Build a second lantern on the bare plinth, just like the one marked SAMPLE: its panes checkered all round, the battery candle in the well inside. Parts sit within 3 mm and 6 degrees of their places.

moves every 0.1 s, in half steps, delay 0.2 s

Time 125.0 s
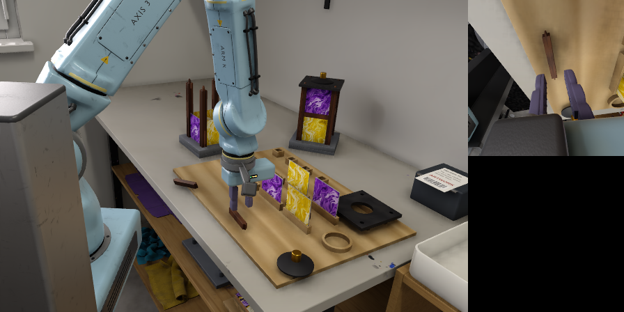C525 R505616432500600500590500543024e488486418

R503534499
R504538502
R504532502
R502518501
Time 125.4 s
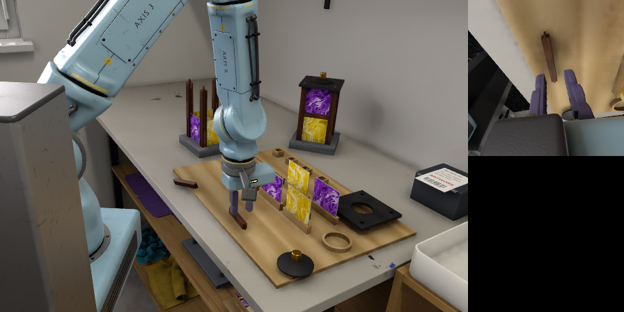C525 R506621432499600500590500543024e492491421

R500506500
hold
hold
R500500500500502500476
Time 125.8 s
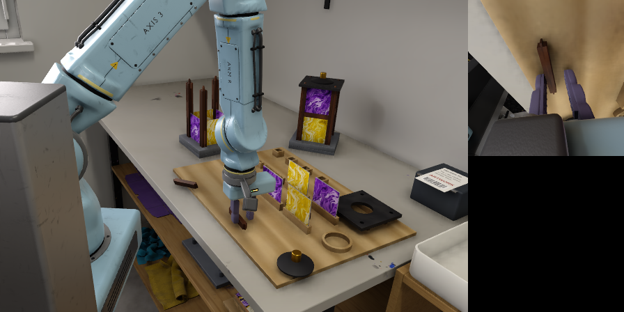C525 R506624432500600500590500543024e493493423

hold
R500500500500500500500
hold
hold
